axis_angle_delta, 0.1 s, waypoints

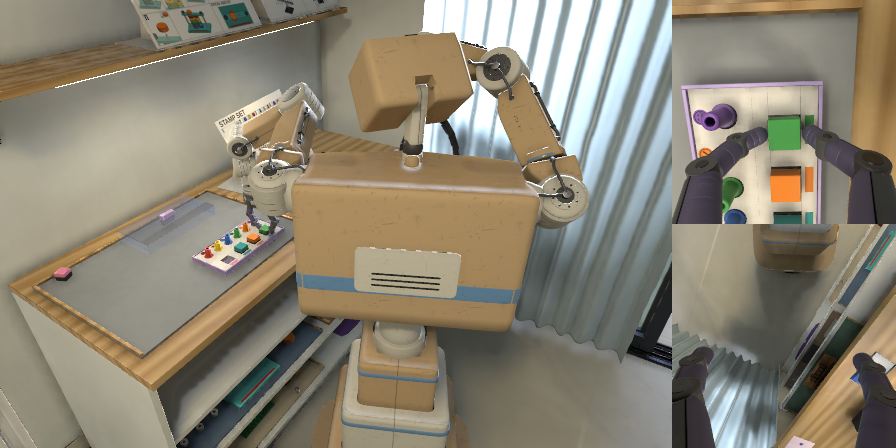R 407 -51 1080, 0 0 -100, 0 100 0, 126, tips 0 -74 146, 0 74 147. L 367 428 821, 16 -7 -98, -41 -91 0, 31, tips 0 25 145, 0 -23 146. Base. Camera -800 24 1600, 83 13 -54, 14 -99 -2

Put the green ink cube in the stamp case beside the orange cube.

right position: 0.0 0.0 0.0; rotation: 0.73 -0.68 -0.12 0.1
left position: 0.0 0.2 1.3; rotation: 0.04 -0.99 -0.10 0.4; gripper: 3.2; thumb: 0.0 0.0 0.0; index: 0.0 0.0 0.0
base: 0.0 0.0 0.0
